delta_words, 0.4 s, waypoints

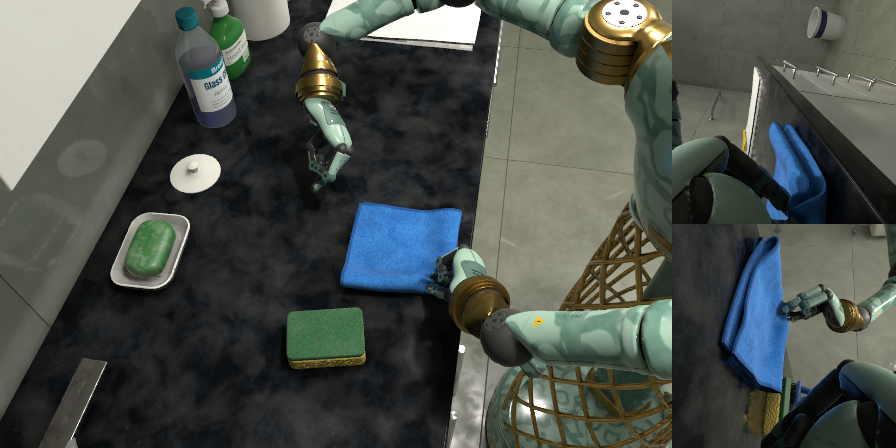R -79 671 562, -45 70 -55, 63 -19 -75, 0, tips 18 38 68, 14 40 105, 5 37 62. L 75 698 409, -50 82 29, -26 18 -95, 0, tips 11 -34 104, 14 -49 106, 6 -38 53. Camera 724, -6 81 59, 100 7 0

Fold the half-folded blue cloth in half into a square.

R up 2 near 1 tipaway 0t499500500i500500500m500500500 L right 1 up 7 tipaway 0 open 1t502491497i501509497m500500500
